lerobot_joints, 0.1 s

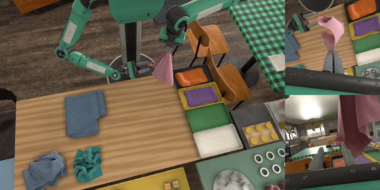R joints 14 39 -57 109 -21 37 -124, 393 5 228, 7 96 26, 100 -7 0, 42. L joints 120 29 -98 106 -64 90 -135, 501 74 512, 0 0 -100, 50 86 0, 2. Torso joints 780. Base. Camera 1039 -225 1293, -39 13 -91, 25 97 3
{"right_j1.pos": 14.5, "right_j2.pos": 39.4, "right_j3.pos": -56.9, "right_j4.pos": 109.3, "right_j5.pos": -20.9, "right_j6.pos": 36.9, "right_j7.pos": -123.7, "right_grip.pos": 39, "left_j1.pos": 119.6, "left_j2.pos": 29.0, "left_j3.pos": -97.8, "left_j4.pos": 106.1, "left_j5.pos": -63.7, "left_j6.pos": 89.7, "left_j7.pos": -134.9, "left_grip.pos": 2, "t1.pos": 779.6, "forward.pos": 0.0, "left.pos": 0.0, "turn_left.pos": 0.0}

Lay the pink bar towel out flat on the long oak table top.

{"right_j1.pos": 15.7, "right_j2.pos": 37.3, "right_j3.pos": -58.2, "right_j4.pos": 109.4, "right_j5.pos": -22.2, "right_j6.pos": 34.3, "right_j7.pos": -122.7, "right_grip.pos": 39, "left_j1.pos": 119.6, "left_j2.pos": 29.0, "left_j3.pos": -97.8, "left_j4.pos": 106.1, "left_j5.pos": -63.7, "left_j6.pos": 89.8, "left_j7.pos": -135.0, "left_grip.pos": 3, "t1.pos": 779.6, "forward.pos": 0.0, "left.pos": 0.0, "turn_left.pos": 0.0}
